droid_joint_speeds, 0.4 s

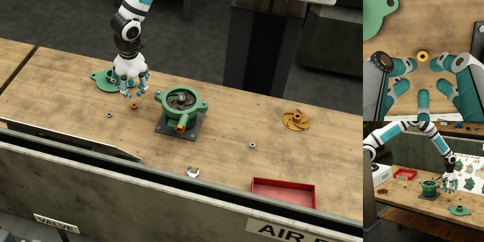R joints 39 54 90 0 36 -70, 513 -364 96, 0 0 -100, 86 51 0, 38, tips 0 -28 146, 26 -9 146, 16 22 146, -16 22 146, -27 -9 147. Torso joints 830. Base. Camera 1416 53 1090, -62 -17 -76, -27 96 1

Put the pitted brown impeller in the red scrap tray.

[-0.23, -0.46, 0.41, -0.01, 0.06, 1.28, 0.76, 0.000, 0.000, 0.000, 0.000, 0.000, 0.000, 0.000, 0.000, 0.000, 0.000, 0.000, 0.000, 0.000, 0.000, 0.000, 0.000, 0.000, 0.000, 0.000]
